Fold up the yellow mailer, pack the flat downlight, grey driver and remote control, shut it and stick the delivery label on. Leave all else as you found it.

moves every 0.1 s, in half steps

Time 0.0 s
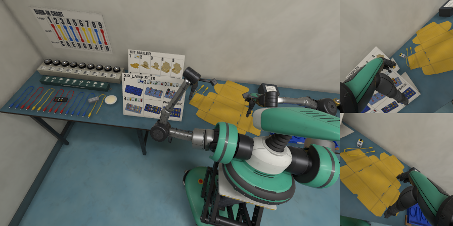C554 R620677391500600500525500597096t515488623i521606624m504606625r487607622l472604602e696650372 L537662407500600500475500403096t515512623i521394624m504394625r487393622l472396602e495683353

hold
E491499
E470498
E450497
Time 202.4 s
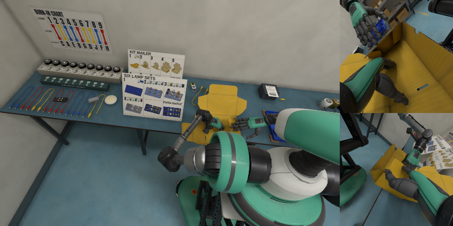C554 R633715371500600500401500510063t573571589i526642599m506656599r482647595l460623585e716657313 L583733382503600507400503503096t515512623i521394624m504394625r488393622l472395602e508688316

R539462505
R559460503 Lm499496501
R572460499 Lt502497501
R576464496 Lt501496501
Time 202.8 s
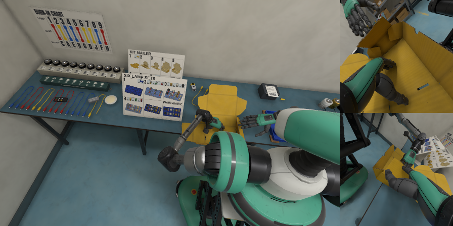C554 R642707371501600501401500510063t573571589i526642599m506655601r482647595l460623585e721651308 L582733382503600507400503504096t515512623i521394624m504393625r488393622l472395602e508687316

R582478494498500498500
R586492493 Lt501495501
R588500495
R584502495 Lt502495501
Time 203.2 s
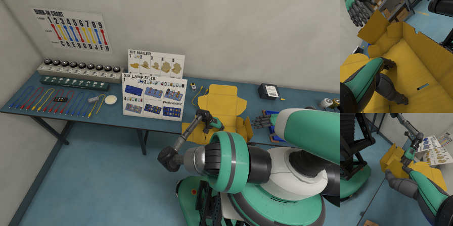C554 R661703369501600500401501510062t573571589i526642599m505654602r482647595l460623585e725644298 L582733382503600507400503503096t515511623i521394624m504393625r488393622l472395602e507687316

R554502499 Lt501497500
hold
R502502504 Lm499499500
hold
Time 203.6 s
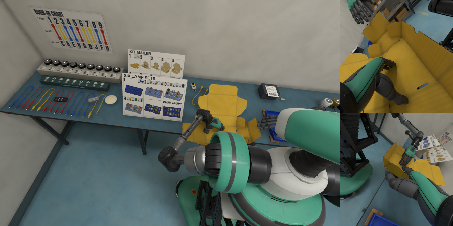C554 R668703369501600500401501510062t573571589i526643598m505654602r482647595l460623585e726642295 L583733382502600507400502503096t516511622i521394624m503390625r488393622l472395602e508688317

Lm500502501
Lm500503502
R501502504
Lm500504502
R501502504 Lm500505502
Lm500506502
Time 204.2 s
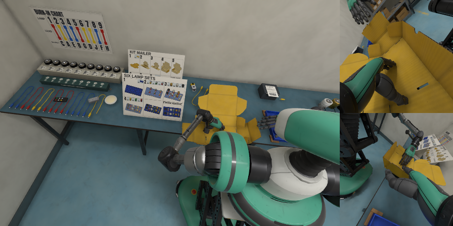C554 R668703369501600500401501510062t573571589i526643598m505654602r482647595l460623585e726643295 L583733382502600507400502503096t516511622i521394624m504390625r488393622l472395602e508688317

hold
Lm500507502
hold
Lm500508502
L498520498m501509502
hold
Lm501510502
Lt500496501
Lm501511502
Lm501511503
L496522497m501511503
Lt499496501m501512503
hold
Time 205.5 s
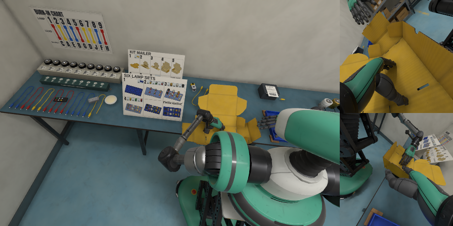C554 R668703369501600500401501510062t573571589i526643598m505654602r482647595l460623585e726643296 L583733382502600507400502503096t515512622i521394624m504391625r488393622l472395602e508688317

L496522499t500495501
Lm501513503
hold
Lt499496501
Lm501514503
hold
Lm501514502
Lm502514502
Lm502515502
hold
hold
hold
Lm501515503
hold
Lm501516503
hold
hold
hold
Lm502517503
hold
Lt498495501
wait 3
Lm501518502
hold
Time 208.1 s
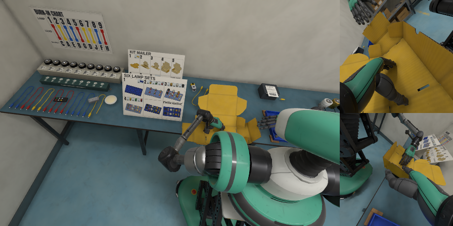C554 R668703369501600500401501510062t573571589i526643598m505654602r482647595l460623585e726643296 L584733382503600507400503503096t515513622i521394624m504393625r488393622l472395602e508688316

hold
Lm502518502
hold
Rt502491507i499495505m500497503r500500501
Rt493464525i498484515m500485512r501493508l501499502
Rt469440534i496474520m499471519r503481518l504495506
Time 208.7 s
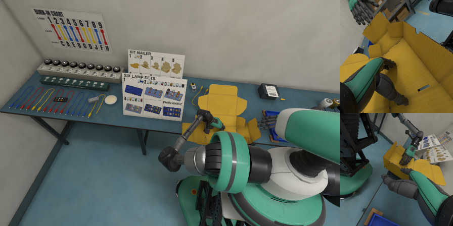C554 R668703369501600500401501510074t571548607i524631610m505643611r483643601l461622586e726643295 L584733382503600507400503503096t515513622i521394624m504393625r488393622l472395602e508688316

Rt446433525i497475516m499463517r504472520l508489512
Rt451452508i498480511m499472511r504474515l509488512
Rt470475498i499489505m499483504r503480509l507487510
Rt490490497r501489504l504492506
